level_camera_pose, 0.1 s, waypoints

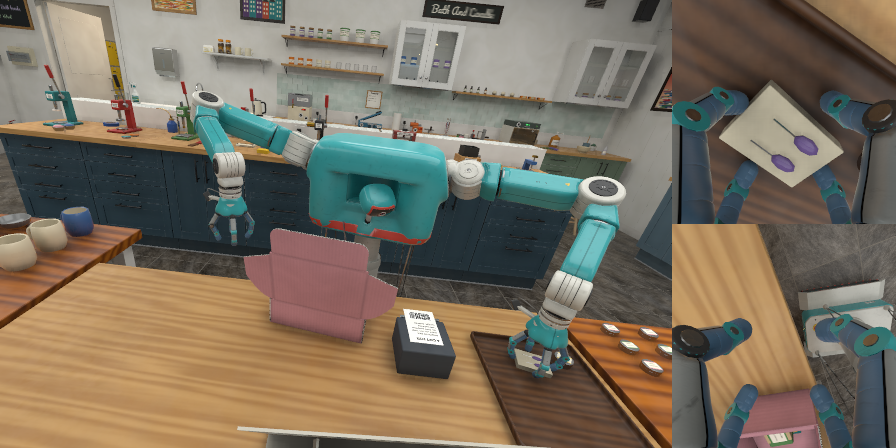R -269 431 806, 1 100 0, 93 -1 36, 66, tips 0 -40 123, 39 0 123, 0 40 123, -40 0 123. L 545 568 541, 0 100 0, 34 0 94, 70, tips 0 43 123, 43 0 123, 0 -40 123, -43 0 123. Base. Camera 1387, 4 41 91, 100 -9 0
R433608452501600500593499536066t500500500i500500500m500500500r500500500 L636642385500600500534500594070t500500500i500500500m500500500r500500500 B500500500

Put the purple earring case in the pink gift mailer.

R433608452500600500593500536066m500499500r501500500 L636642385500600500534500594057t500493499i488500498m500509499r512500498 B499500500
